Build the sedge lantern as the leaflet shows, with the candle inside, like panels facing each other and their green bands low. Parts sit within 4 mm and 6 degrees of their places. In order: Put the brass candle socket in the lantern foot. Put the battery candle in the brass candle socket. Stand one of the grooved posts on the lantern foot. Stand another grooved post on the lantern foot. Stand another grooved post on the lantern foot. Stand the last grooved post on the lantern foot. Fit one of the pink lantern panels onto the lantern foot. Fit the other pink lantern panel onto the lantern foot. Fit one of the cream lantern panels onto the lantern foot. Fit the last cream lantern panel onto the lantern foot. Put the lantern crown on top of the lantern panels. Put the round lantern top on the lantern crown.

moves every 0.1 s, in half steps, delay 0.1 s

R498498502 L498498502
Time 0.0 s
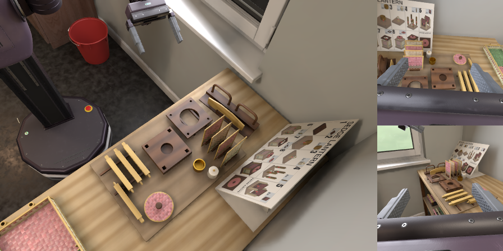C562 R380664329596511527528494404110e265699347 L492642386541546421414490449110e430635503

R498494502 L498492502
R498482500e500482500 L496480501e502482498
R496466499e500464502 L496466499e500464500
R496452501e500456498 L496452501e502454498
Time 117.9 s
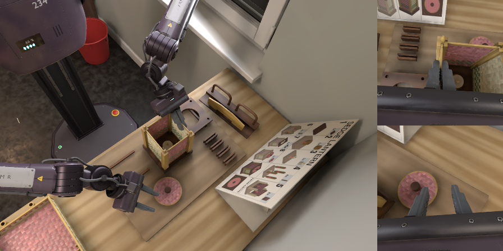C562 R488716292569570484478500402039e367645294 L510698350544574448424500436002e517615446

hold
hold
hold
hold
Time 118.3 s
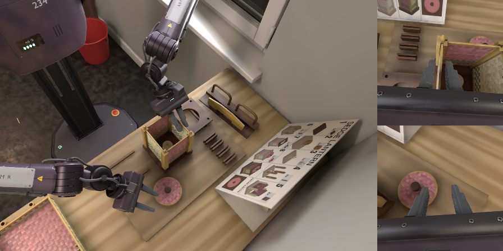C562 R488716292569570484478500402039e367645294 L510698350544574448423500436017e517615447

hold
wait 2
L500500498
Le499494492
hold
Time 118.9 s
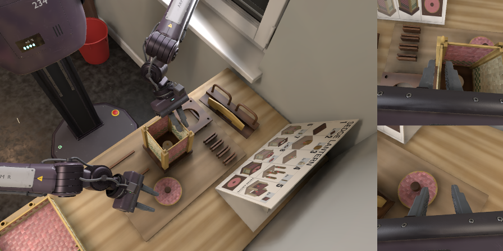C562 R488716292569570484478500402039e367645294 L510698349544574448423500436017e517615446

hold
hold
L495472503
L497444508500502500524
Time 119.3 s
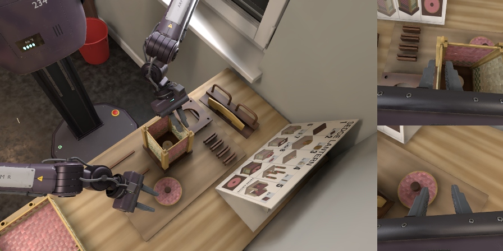C562 R488716292569570484478500402039e367645294 L510696349544574448423500436017e517614446

L499436522500510500500
L500444540500522500500
L500460551500532500500
L502476553498536500500
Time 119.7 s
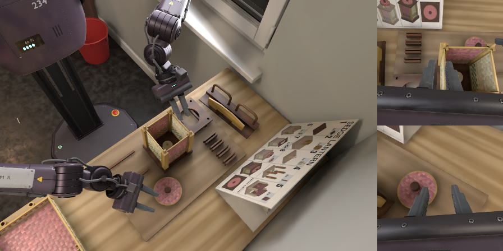C562 R488716292569570485478500402039e367645294 L510684357535574443415500448032e511615467

L501494547498538500500
L499508536498538500500
L496522528498538500500
L496530526498538500500
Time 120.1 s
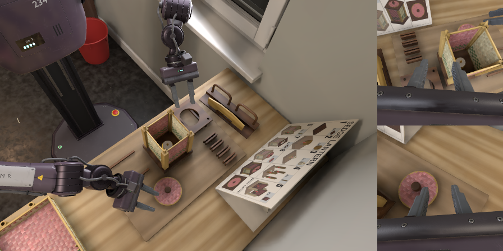C562 R488716292569570484478500402039e367645294 L511686365517573434403499474041e498623486

L496532526500538500500
L494534525500540500500
L494534525498540500500e496506501
L496534528498538500500e500508498
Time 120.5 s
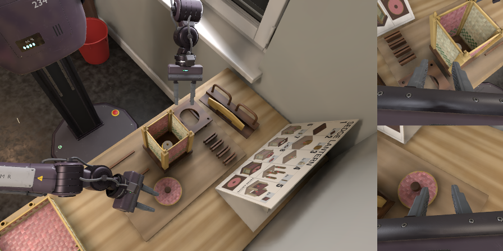C562 R488716292569570484478500402039e367645294 L510693371497572431400499504041e494625490

L496530528500538500500
L494532527500538500500
L494534525500538500500
L496532528500538500500
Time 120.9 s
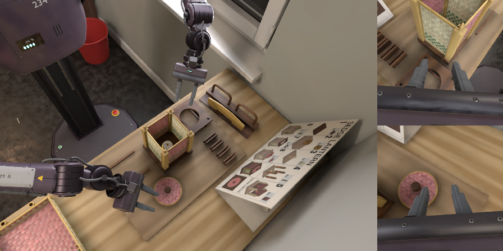C562 R488716292569570484478500402039e367645294 L510701377477572434405499532041e497624488

L496532530500538500500
L496532528498538500500
L496532530498538500500
L496532530500536500500
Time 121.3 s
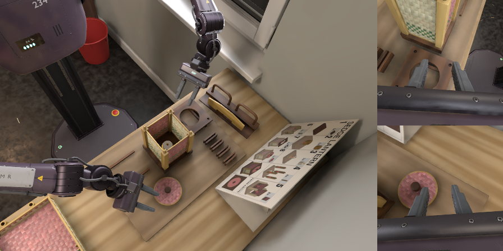C562 R488716292569570484478500402039e367645294 L509708383459571443419500558041e502622482

L496530528500534500500
L496530524500532500500
L496534516500522500500
L493536505500510500500
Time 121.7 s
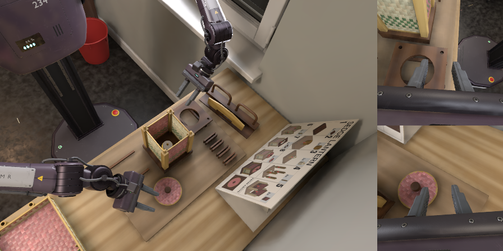C562 R488716292569570484478500402039e367645294 L509716388447571453434500575041e508621473

L494524501
L496506501500500498500
hold
hold
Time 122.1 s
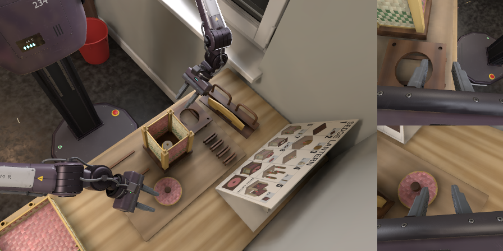C562 R488716292569570484478500402039e367645294 L509719388447571454435500576041e509622471

L496514497
L494530497
L494538497
L496536497
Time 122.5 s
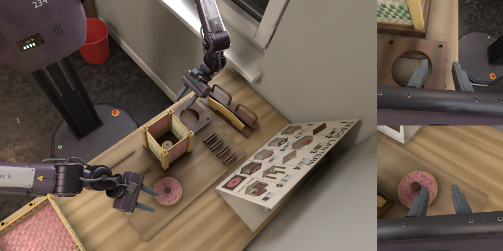C562 R488716292569570484478500402039e367645294 L508725388447571454435500576041e510623468

L494530497
L494524497
L494514499
hold
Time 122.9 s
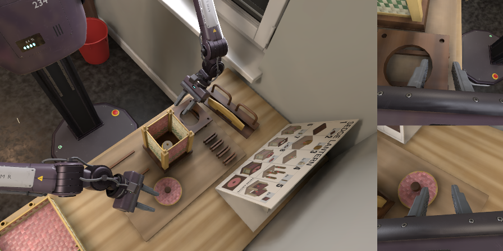C562 R488716292569570484478500402039e367645294 L508731387447571454435500576041e512624465

L498498500
L500498500500500498460
L498498500500500498460
L498498500500500500460
hold
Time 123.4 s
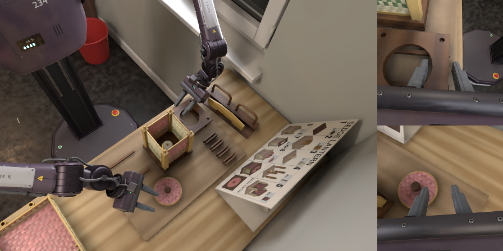C562 R488716292569570484478500402039e367645294 L508731387447572454435500576041e512624465

L498498502
L496498501500500500470
hold
hold
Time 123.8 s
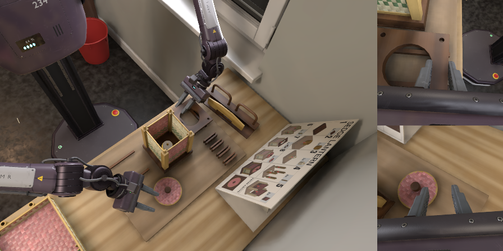C562 R488716292569570484478500402039e367645294 L508731387447571454435500576026e512624465

L498494500
L498474500
L498450500
L498426502
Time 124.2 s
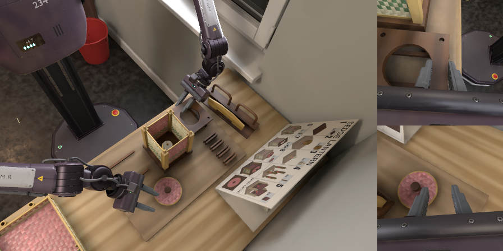C562 R489716292569570484478500402039e367645294 L508725387447571454435500576026e510623468

L498408502
L496400499
L496398499
L496398499
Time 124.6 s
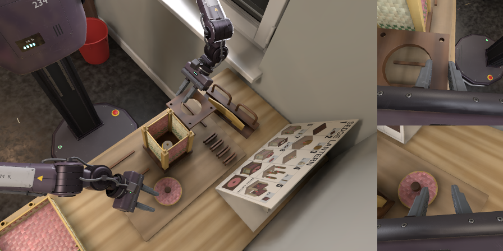C562 R488716292569570484478500402039e367645294 L508705387447572454435500576026e505621477

L495398495
L487404482
L477414466
L462444442500502500500
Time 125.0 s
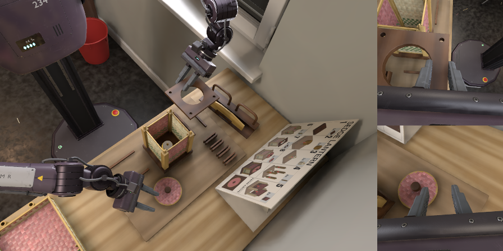C562 R488716292569570484478500402039e367645294 L505684383447571454435500576026e503620480

L453474424
L448496415
L446506415e531480440
L448510419498500500500e530480436
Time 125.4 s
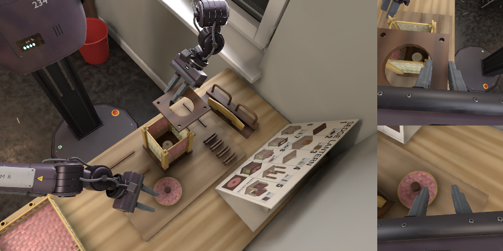C562 R488716292569570484478500402039e367645294 L495682366446572455436499576026e510617469

L453510426498502500500
L466516446
L480518469
L492514489
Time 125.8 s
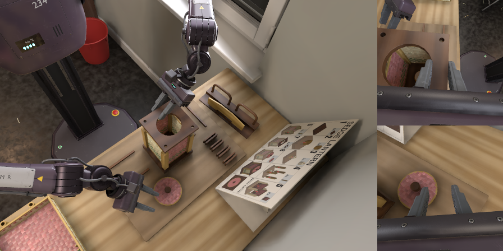C562 R488716292569570484478500402039e367645294 L487686353446571456436500577026e514615459

hold
hold
hold
L496498499
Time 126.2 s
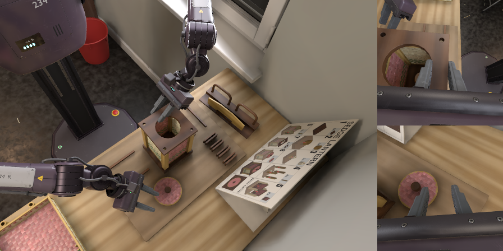C562 R488716292569570484478500402039e367645294 L487686353446571455436500577026e514615458

L496502499
L496506501
L498508502
L498508502
